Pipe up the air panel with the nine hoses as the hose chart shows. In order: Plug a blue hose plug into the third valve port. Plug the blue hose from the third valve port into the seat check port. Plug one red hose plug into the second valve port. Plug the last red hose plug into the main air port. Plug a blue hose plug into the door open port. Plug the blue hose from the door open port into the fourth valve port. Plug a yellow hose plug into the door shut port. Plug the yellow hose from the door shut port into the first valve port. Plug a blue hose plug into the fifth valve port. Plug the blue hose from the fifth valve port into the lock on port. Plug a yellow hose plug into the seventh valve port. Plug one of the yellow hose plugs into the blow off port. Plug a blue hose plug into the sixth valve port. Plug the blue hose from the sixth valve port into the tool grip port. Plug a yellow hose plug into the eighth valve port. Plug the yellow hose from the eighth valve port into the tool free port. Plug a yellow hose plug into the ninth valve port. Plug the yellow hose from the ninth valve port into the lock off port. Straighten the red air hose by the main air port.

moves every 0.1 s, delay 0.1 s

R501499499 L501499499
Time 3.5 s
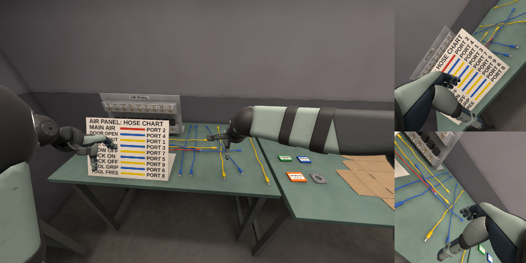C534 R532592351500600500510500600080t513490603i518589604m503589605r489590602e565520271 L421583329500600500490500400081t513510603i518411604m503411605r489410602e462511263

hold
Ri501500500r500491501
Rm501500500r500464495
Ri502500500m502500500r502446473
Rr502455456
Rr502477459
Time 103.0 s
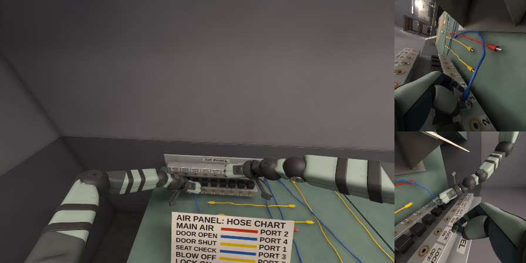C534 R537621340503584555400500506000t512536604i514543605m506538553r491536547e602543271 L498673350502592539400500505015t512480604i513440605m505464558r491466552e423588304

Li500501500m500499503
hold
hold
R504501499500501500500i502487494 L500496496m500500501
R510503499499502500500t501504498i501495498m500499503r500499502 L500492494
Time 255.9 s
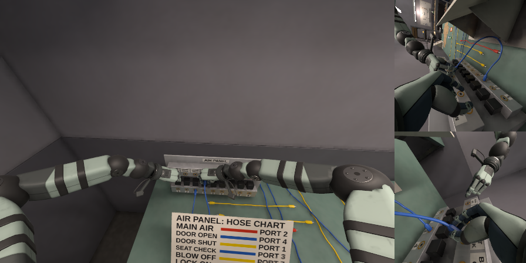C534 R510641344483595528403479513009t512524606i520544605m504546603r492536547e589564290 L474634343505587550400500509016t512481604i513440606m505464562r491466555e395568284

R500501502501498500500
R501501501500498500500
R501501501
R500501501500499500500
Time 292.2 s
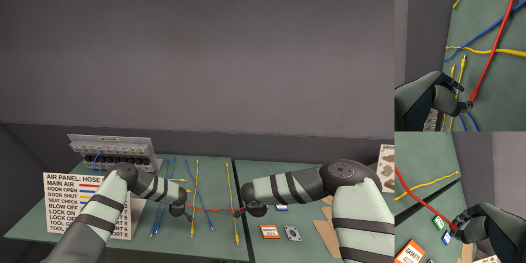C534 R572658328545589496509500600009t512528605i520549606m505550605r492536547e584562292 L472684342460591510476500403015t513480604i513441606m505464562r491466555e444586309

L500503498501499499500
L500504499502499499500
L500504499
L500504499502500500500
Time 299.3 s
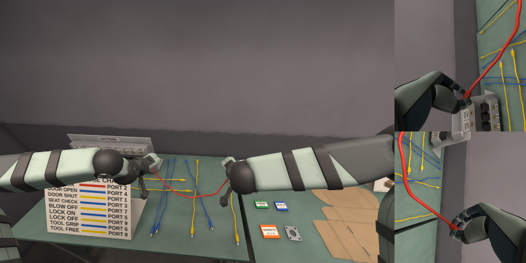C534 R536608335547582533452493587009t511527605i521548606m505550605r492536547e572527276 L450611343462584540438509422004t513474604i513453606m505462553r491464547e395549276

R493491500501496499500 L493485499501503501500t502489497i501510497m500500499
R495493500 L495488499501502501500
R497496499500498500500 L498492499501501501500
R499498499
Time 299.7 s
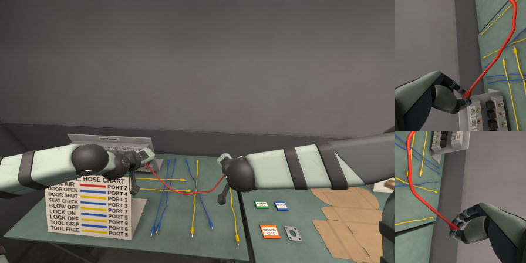C534 R533605335546581535448493585009t512527605i520548606m505550605r492536547e572526275 L447606343462583542435509424004t513474604i513452606m505462553r491464547e393550272

hold
hold
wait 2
R501499498
R501497498
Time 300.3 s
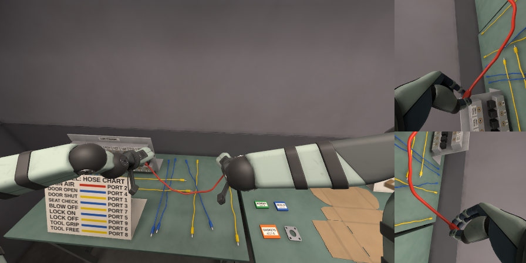C534 R533605335546582536447493584009t512527605i520548606m505550605r492536547e572526275 L447605343462582542435509425004t514474604i513452606m505462552r491464547e392549272

L502498498
R501498498
hold
hold
hold
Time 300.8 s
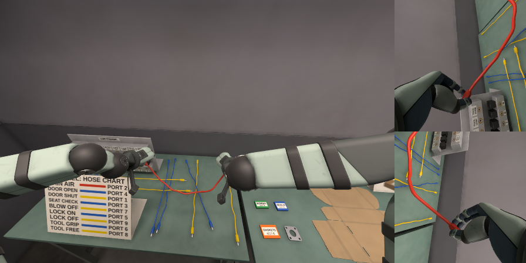C534 R533604335546582536447493584009t512527605i520548606m505550605r492536547e572525275 L447605343462582542435509425004t514474604i513452606m505462552r491464547e393549272

hold
B500502500
B501507500
B502513500
B503518500
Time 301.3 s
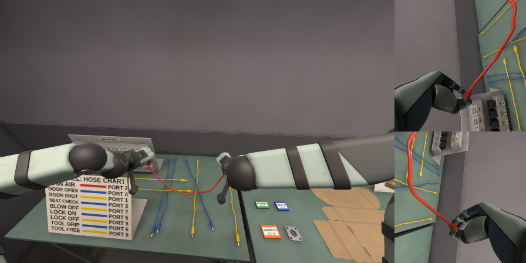C534 R532604335545582536447493584009t512527605i520548606m505550605r492536547e571525275 L446605343462582542435509425004t514474604i513452606m505462552r491464547e392549272

B503523500
B504528500
B504533500
B505538500
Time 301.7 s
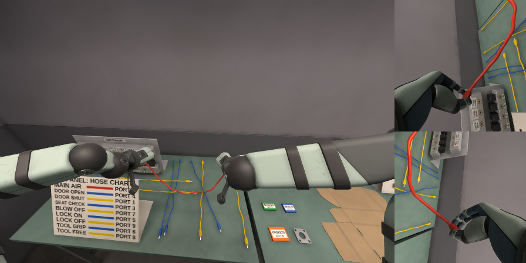C534 R532604335545582536447493584009t512527605i520548606m505550605r492536547e573525274 L447605343462582542435509425004t514474604i513452606m505462552r491464547e394549272

B505542500
B506546500
B507550500
L499500499 B508554500
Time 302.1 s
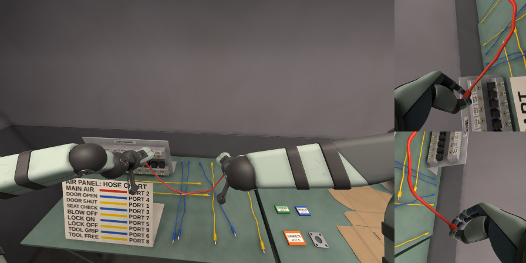C534 R532604335545582536447493584009t512527605i520548606m505550605r492536547e571525275 L447605343462582542435509425004t514474604i513452606m505462552r491464547e392549272

B508557500
B508559500
B508561500
B508563501
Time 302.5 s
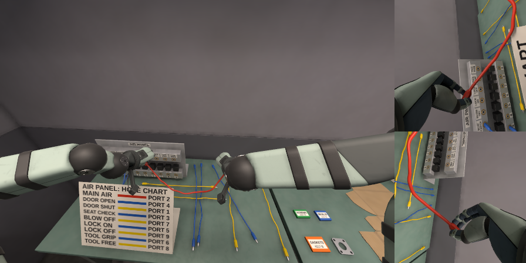C534 R533604335545582536447493584009t512527605i520548606m505550605r492536547e575525274 L447605343462582542435509425004t514474604i513452606m505462552r491464547e395549271

R501499498 B508565501
B509566500
B509567500
B509567500
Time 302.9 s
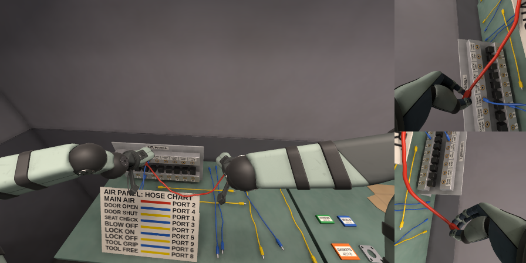C534 R533604335545581536446493584009t512527605i520548606m505550605r492536547e572525275 L447605343462582542435509425004t514474604i513452606m505462552r491464547e392549272

Rt503512496i498492497m500497499 B509565500
B509565500
B509564500
B508562500
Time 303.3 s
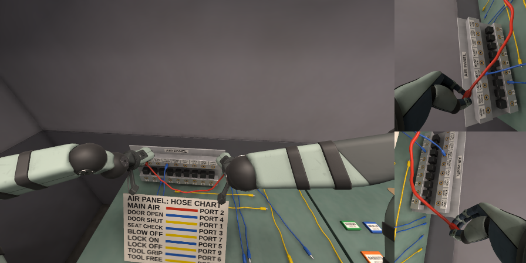C534 R533604335546581536447493584009t512527605i520548606m505550605r492536547e572525274 L447605343462582542435509425004t514474604i513452606m505462552r491464547e393549272

Lt500489497i502511496 B508560500
B508557500
B508554500
B507551500
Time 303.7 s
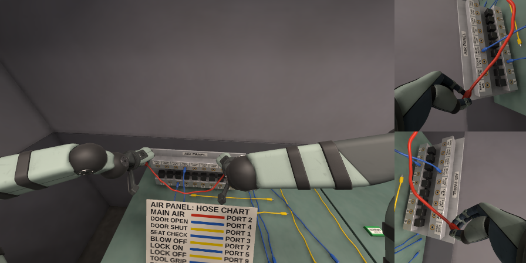C534 R533604335546581536447493584009t512527605i520548606m505550605r492536547e576525274 L447605343462582542435509425004t513474604i513452606m505462552r491464547e396549271

B506547500
B506543500
B505538500
B504534500
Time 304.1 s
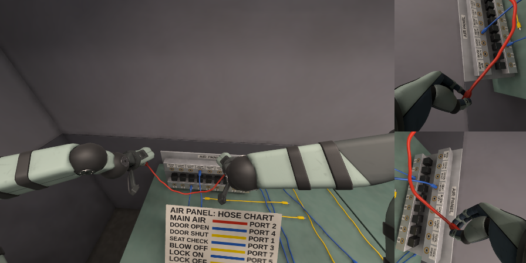C534 R533604335546581536447493584009t512527605i520548606m505550605r492536547e575525274 L447605343462582542435509425004t513474604i513452606m505462552r491464547e395549271

B504530500
B503525500
B503519500
B502513500
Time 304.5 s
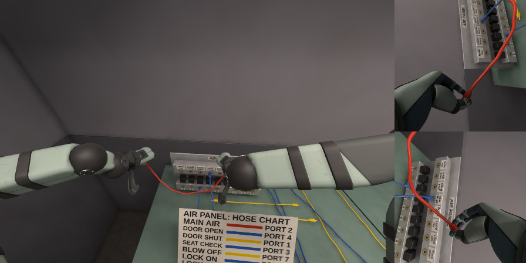C534 R533604335546581536447493584009t512527605i520548606m505550605r492536547e573525274 L447605343462582542435509425004t513474604i513452606m505462552r491464547e394549272

B501509500
hold
hold
hold
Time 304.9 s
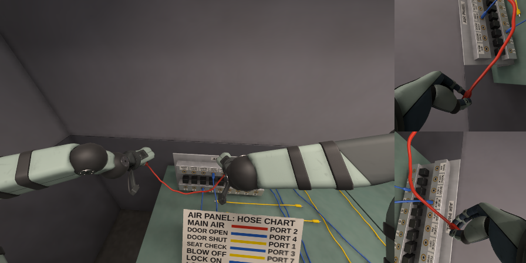C534 R533604335546581536447493584009t512527605i520548606m505550605r492536547e573525274 L447605343462582542435509425004t513474604i513452606m505462552r491464547e393549272

hold
hold
Rt501512497
hold
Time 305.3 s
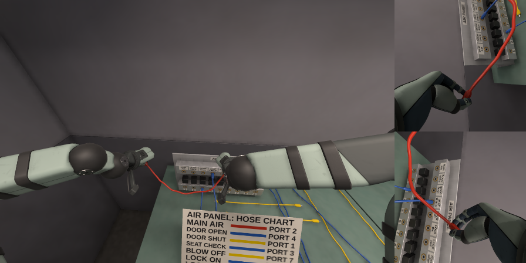C534 R533604335546581536447493584009t512527605i520548606m505550605r492536547e572525274 L447605343462582542435509425004t513474604i513452606m505462552r491464547e392549272

hold
hold
hold
hold
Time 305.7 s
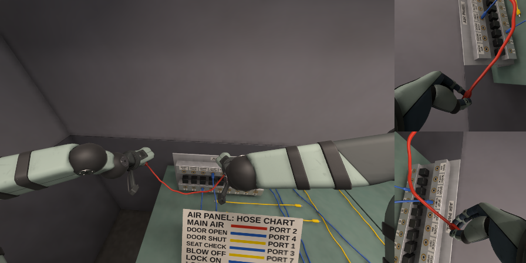C534 R533604335546581536447493584009t511527605i520548606m505550605r492536547e572525275 L447605343462582542435509425004t513474604i513452606m505462552r491464547e392549272

hold
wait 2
R499499499500499500500 L502501499500501500500
R497500499500498500500 L504503499500503500500
R495500499500496501500t503512496i499493497 L505506500499504499500
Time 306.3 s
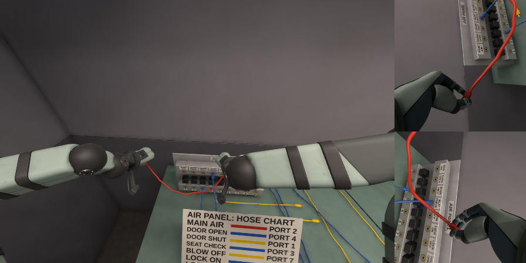C534 R532604335545581536445493583009t511527605i520548606m505550605r492536547e572525275 L447606343463582543434509426004t513474604i513452606m505462552r491464547e392550272

R494500500500495501500 L506509501499505499500
R492500501500494501500 L507512502499507498500
R490501501500493501500 L508514502499509498500
R488501500499493502500 L509516502499509498500
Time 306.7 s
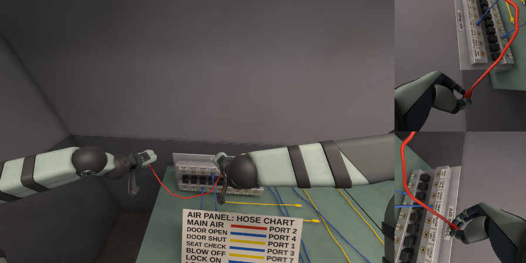C534 R529605336541582539440492579009t511528605i520548606m505550605r492536547e573526275 L449610344468584544428509431004t513474604i513452606m505462552r491464547e391553272

R489501500499493502500 L510516501499509498500t502489497i501510497
R490502501500492502500 L511516501499509498500
R490503501500492501500 L512515501499509498500
R490503500499493501500 L512515501498509498500
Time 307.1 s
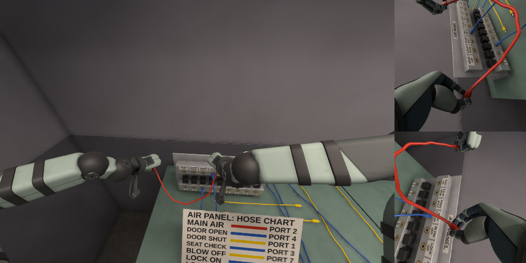C534 R523606337535583543431492572009t511528605i520548606m505550605r492536547e576528276 L454617346476585547420510441004t513473604i513452606m505462552r491464547e389558272

R490502500499493502500 L512516501498509498500
R490501500500492502500 L512517501499509498500
R491502500500492502500 L513517500499509498500
R492502500499493501500 L513517500499509498500
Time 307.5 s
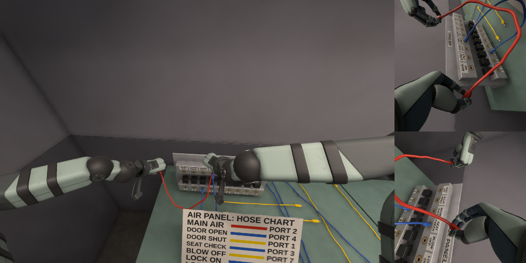C534 R518607338528584546423491563009t511528605i520548606m505550605r492536547e578531278 L460626347486587547412511453004t513473604i513452606m505462552r491464547e390562275

R492502500499493501500 L513517500499509498500
R491503500500492502500 L512517499499509498500
R492503500500492502500 L513517499498509498500
R493502500499493501500 L514517499498509498500
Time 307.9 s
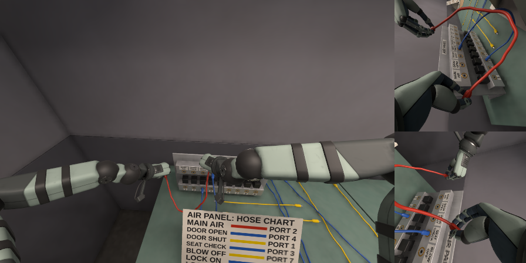C534 R514608338521585548417490555009t511528605i520548606m505550605r492536547e581534279 L465633347495588546407513465004t513473604i513452606m505462552r491464547e392565279

R494503499499493501500 L514518500499509498500
R494503499500492502500e508512505 L514518499500508499500
R494503499500492502500 L515518498501508500500
R494503499500493502500 L516518498501508500500
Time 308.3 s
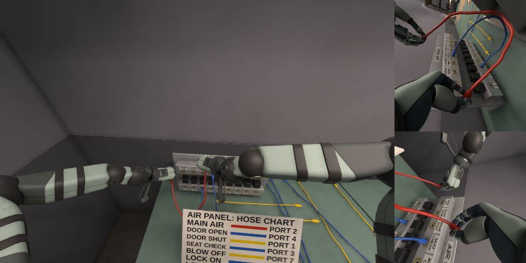C534 R511610339515586549412489546009t511528605i520548606m505551605r492536547e582536280 L470640347501589546404514475004t513473604i513452606m505462552r491464547e394567283

R494503499500493501500 L517519498501508500500e511512514
R494503499499492501500 L517520498501507500500
R494504500499492501500 L517520498501507500500
R495504500500493502500 L518520497501508500500
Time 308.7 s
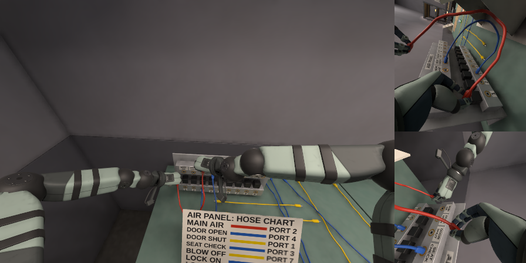C534 R508611339509587549408488537009t511528605i520548605m505551605r492536547e584539282 L477649347506588546402514486004t513473604i513452606m505462552r491464547e399572288

R495505499500493502500 L518520497501508500500
R495505499499492502500 L518520498501507500500
R495505499499492501500 L517520498501507500500
R496505499500493501500 L517521498501507500500
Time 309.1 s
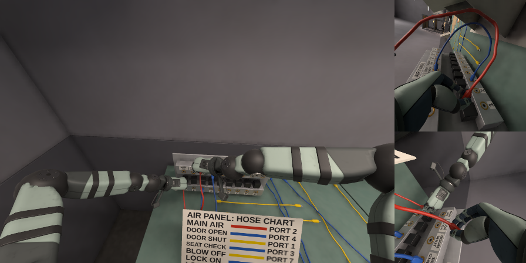C534 R504614339500587549404486525009t511528605i520548605m505551605r492536547e586544283 L485659347512588547401514499004t513473604i513452606m505462552r491464547e407577296

R496505499500493501500 L516521498501507500500
R496505499499492502500 L516521499500505500500
R496505500499492502500 L516520500500503500500
R497505500500494501500 L514518501
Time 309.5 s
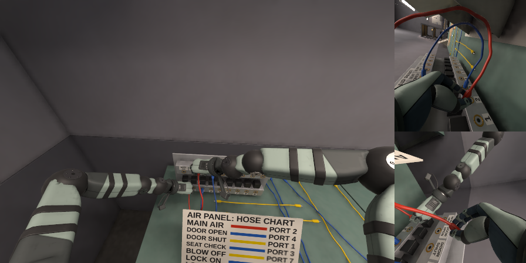C534 R503616339494587548402485516009t511528605i520548605m505551605r492536547e587546284 L491667347515588546401514506004t514473604i513452606m505462552r491464547e412582299

R498504499500495501500 L511515501
R498503498500496501500 L507511501
R499502498500497500500 L505507500e506510501
Rt504512497i499493498m500495498e501506502 L503503500
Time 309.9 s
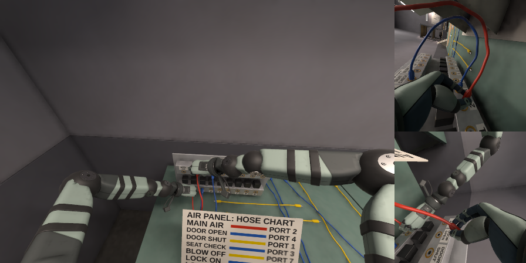C534 R501618339490587547402484509009t511528605i520548605m505551605r492536547e587549285 L495673348515588546401514506004t514473604i513452606m505462552r491464547e418587302

hold
hold
hold
hold
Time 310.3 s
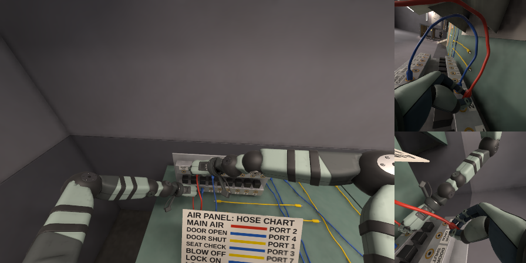C534 R501618339490588547402484508009t513528605i521549606m505551605r492536547e588550286 L496674348515588546401514506004t514473604i513452606m505462552r491464547e418588302

hold
L499499499
hold
Rt501512496
hold
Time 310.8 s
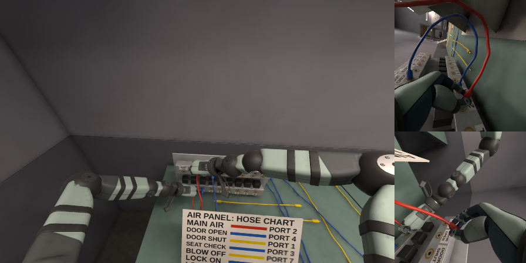C534 R501618339490588547402484508009t513528605i521549606m505550605r492536547e588550286 L495674348515588546401514506004t514473604i513452606m505462552r491464547e418588302

hold
hold
hold
hold
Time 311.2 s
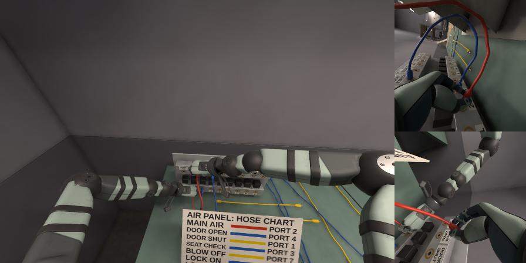C534 R501618339490588547402484508009t512528605i521548606m505551605r492536547e588550286 L495674348515588546401514506004t514473604i513452606m505462552r491464547e418588302

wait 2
Lt500490497i502511496
hold
L500500499
hold
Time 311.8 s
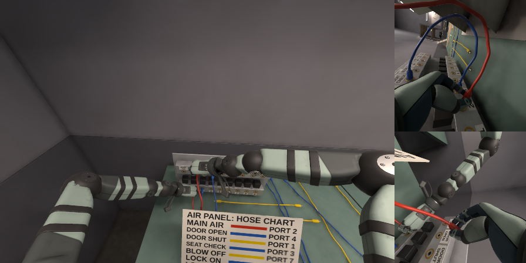C534 R501618339490588547402484508009t512528605i521548606m505551605r492536547e588550286 L495674348515588546401514506004t513474604i513452606m505462552r491464547e418588302

hold
hold
hold
hold
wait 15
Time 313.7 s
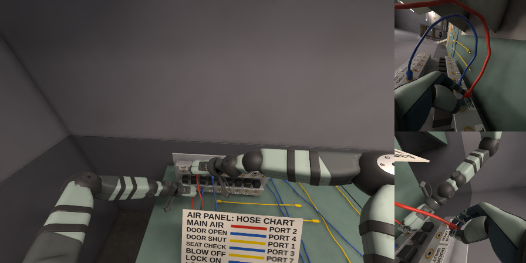C534 R501618339490588547402484508009t512528605i521548606m505551605r492536547e588550286 L495674348515588546401514506004t513474604i513452606m505462552r491464547e418588302

hold
hold
hold
hold
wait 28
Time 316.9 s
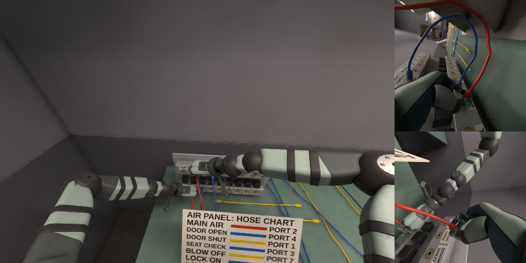C534 R501618339490588547402484508009t512528605i521548606m505551605r492536547e588550286 L495674348515588546401514506004t513474604i513452606m505462552r491464547e418588302

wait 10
Lt502489496i502510496
hold
hold
hold
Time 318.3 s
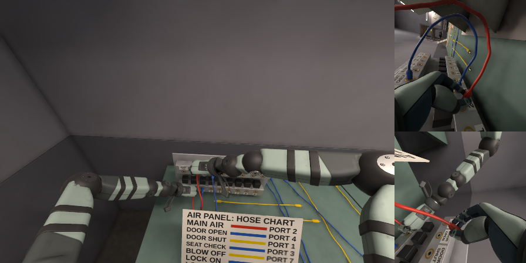C534 R501618339490588547402484508009t512528605i521548606m505551605r492536547e588550286 L495674348515588546401514506004t514473604i514452606m505462552r491464547e418588302

hold
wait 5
L501499499
L501500500500501500500
L501500501500502500500
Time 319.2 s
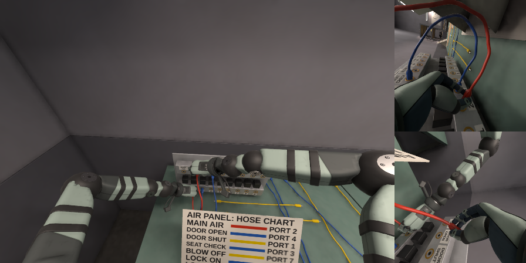C534 R501618339490588547402484508009t512528605i521548606m505551605r492536547e588550286 L496674348516588546401514507004t514473604i514452606m505462552r491464547e418588302

L501501501500502500500
L501501501501502500500
L501502500501502500500
L501501500500502500500
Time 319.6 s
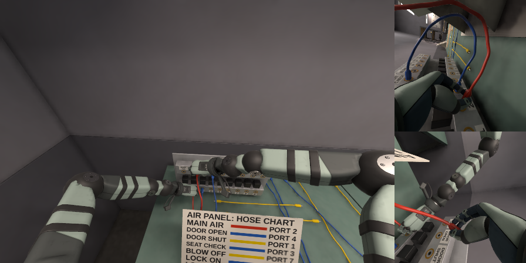C534 R501618339490588547402484508009t512528605i521548606m505551605r492536547e588550286 L496675349517587546401514510004t514473604i514452606m505462552r491464547e419589302

L501500500
Rt503512496i498492497m500495497
hold
hold
